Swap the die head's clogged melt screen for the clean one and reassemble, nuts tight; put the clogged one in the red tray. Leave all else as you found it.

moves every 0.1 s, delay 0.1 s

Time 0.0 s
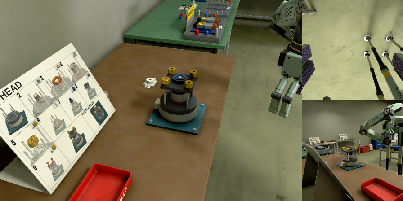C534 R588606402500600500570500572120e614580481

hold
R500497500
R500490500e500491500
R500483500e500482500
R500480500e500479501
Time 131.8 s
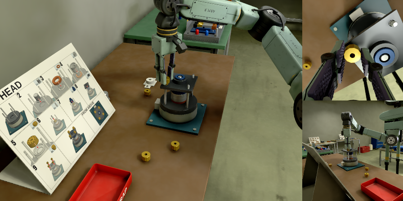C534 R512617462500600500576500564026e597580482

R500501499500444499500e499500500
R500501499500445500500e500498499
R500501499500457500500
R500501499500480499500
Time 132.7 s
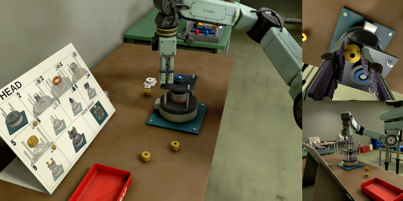C534 R512617461500600500496500600026e596582482

hold
hold
R500500500500513500500
R500500500500535500500
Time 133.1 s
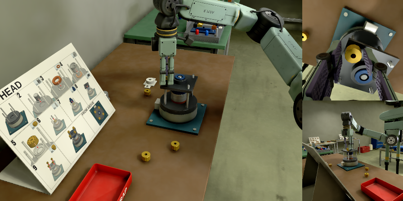C534 R512617461500600500502500600036e596581482

R500499500500550500500
R501499501500555500500e508481494
R500500500500554501500
R500500500500555501500
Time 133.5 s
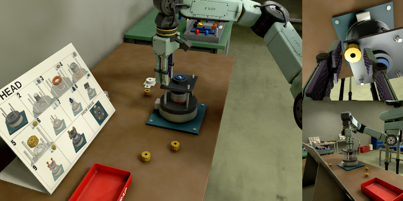C534 R512617461500600500566500576036e598576480

R500500500500555500500e503492497
R501500500500555500500e501495498
R500500500500554500500e500501501
R500500500500555500500e501499500
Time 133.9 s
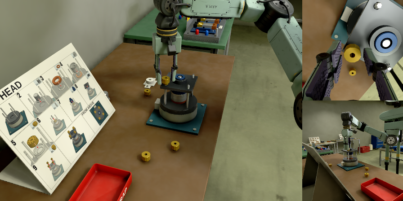C534 R512617461500600501600500504036e599571478

R499500500500556501500e500502501
R500500500500555501500e501500500
R500500500500555500500e500501500
R500500500500554500500e500498499
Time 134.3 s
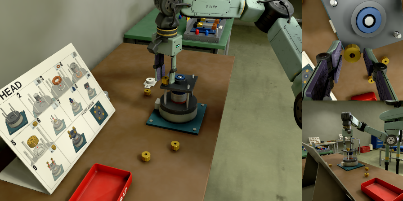C534 R512617461500600500570500429036e599571479

R499500500500556500500e499502501
R500500500500556500500e500500500
R500500500500554500500e500504502
R500500500500554500500e501500500
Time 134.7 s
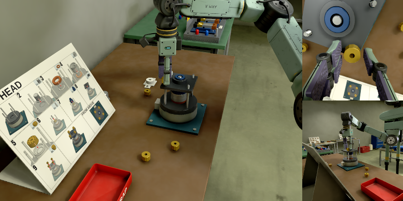C534 R512617461500600500483500401036e599572479

R500500500500555500500e500502501
R500500500500555500500e501499500
R500500500500556500500e500502501
R500500500500555500500e501499499
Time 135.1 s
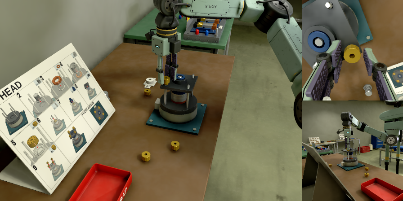C534 R512617461500600500416500445036e599572479

R500500500500555500500e499501500
R500499500501554500500e501499500
R500500500500555500500e500502501
R500500500500555500500e502497499
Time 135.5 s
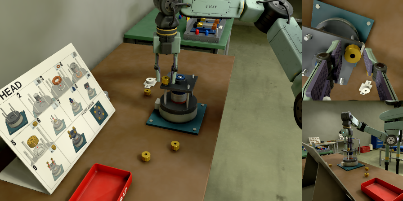C534 R512617461500600500403500524036e599572479

R500500500500556500500
R500500500500556500500e502491496
R500500500500542500482e500501500
hold
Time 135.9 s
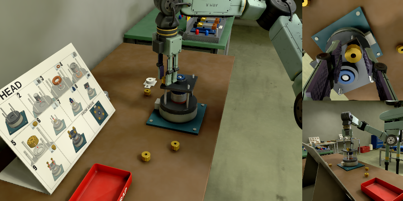C534 R512617461500600500442500582036e600569477

R500500500500491500500
R500500499500465500500
R500500499500449500500
R500500499500444500500
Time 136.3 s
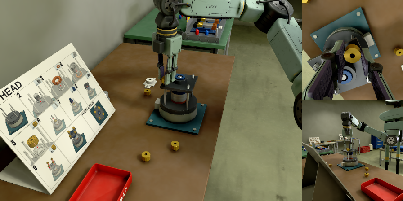C534 R512617461500600500418500557027e599573479

R500500499500444500500e493522508
R500500499500443500500
R500500499500443500490e497507502
R500500499500445500500e500501500
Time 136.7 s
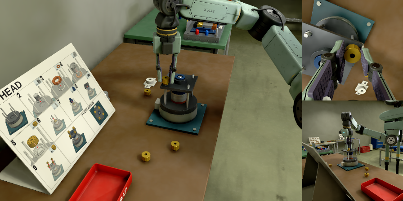C534 R512617461500600500401500488026e596580482

R500501499500445500500e500501500
R500501500500443499500e500500500
R500501500500444499500
R500501500500444500500e500499500
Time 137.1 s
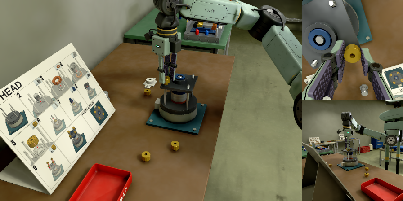C534 R512617461500600500451500413026e596581482

R500501500500445500500
R500501499500445500500e501497499
R500501499500445500500e500498499
R500501499500445500500e500500500
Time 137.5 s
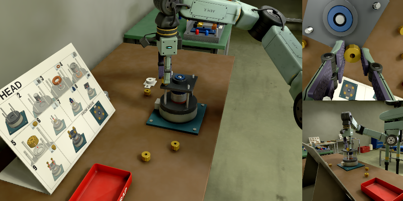C534 R512617461500600500521500402026e596580482

R500501500500445500500e500499500
R500501500500445500500
R500501499500446500500e501500500
R499501499500445500500
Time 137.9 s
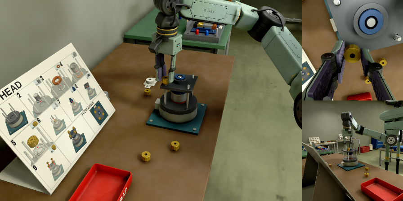C534 R512616461500600500591500459026e597580482

R500501499500446500500e500498499
R500501499500445500500e500497499
R500501499500445500500e500500500
R500501499500445500500e500500500
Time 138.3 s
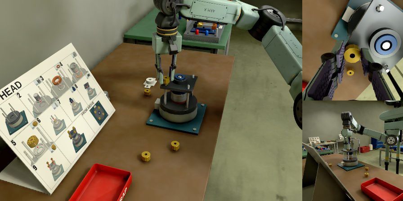C534 R512616462500600500592500538026e597580482

R500501499500445500500e498503501
R500501499500445500500e501499500
R500501499500445499500
R500501499500445499500e495509502
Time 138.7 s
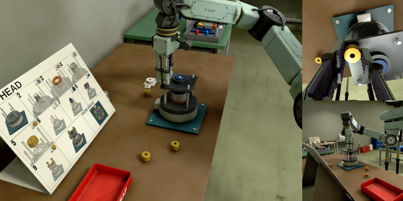C534 R512616462500600500535500594026e596581482

R500501499500456500500
R500501499500480500500
hold
hold
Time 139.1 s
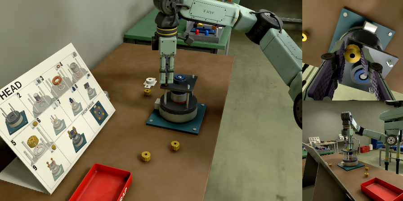C534 R512616462500600500496500600026e595583482

R500501499500500500514
R500501499500500500510
hold
hold
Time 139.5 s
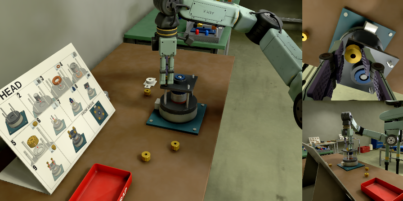C534 R512617461500600500495500600034e595583483

R500500500500504500500
R500500500500523500500
R500500500500544500500
R500500500500554500500
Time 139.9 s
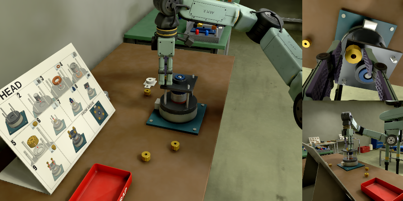C534 R512617461500600500529500596036e596581482

R500500500500555500500
R500499501500555500500e507480493
R501499500500555500500
R501500500500556500500
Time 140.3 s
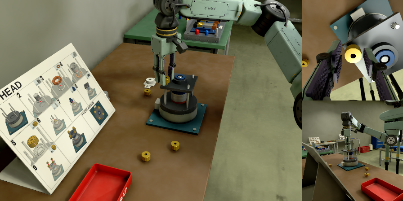C534 R512617461500600500585499552036e598575480

R500500500500554501500e503496499
R500500500500555501500e501501501
R500500500500554500500e500502501
R500500500500555500500e500498499
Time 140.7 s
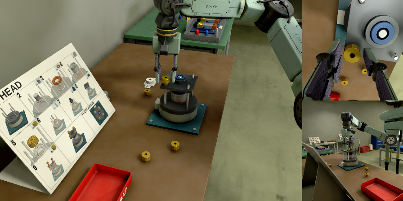C534 R512617461500600500596500472036e599571478

R499500500500554501500e500500500
R500500500500556500500e501499500
R500500500500555500500e500502501
R500500500500556500500e500500500
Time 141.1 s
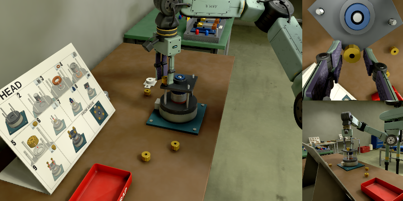C534 R512617461500600500544500410036e599571478

R500500500500555500500e500501500
R500500500500554500500e499504502
R500500500500555500500e500502501
R500500500500555500500e501502501
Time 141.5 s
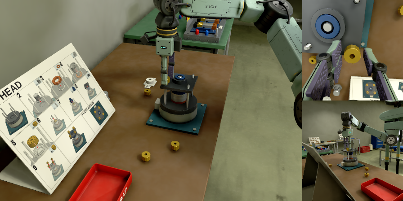C534 R512617461500600500464500407036e599572479

R500500500500555500500e501500500
R500500500500554500500e500500500
R500500500500555500500e500500500
R500500500500556500500e501502501
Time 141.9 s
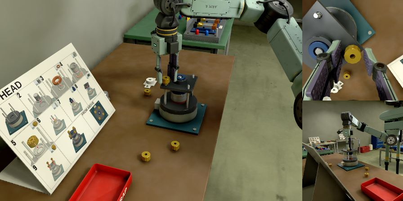C534 R512617461500600500407500464036e599572479

R500501500500555500500e500499500
R500501500500555500500e499500500
R500500500500555500500e500499499
R500499500500556500500
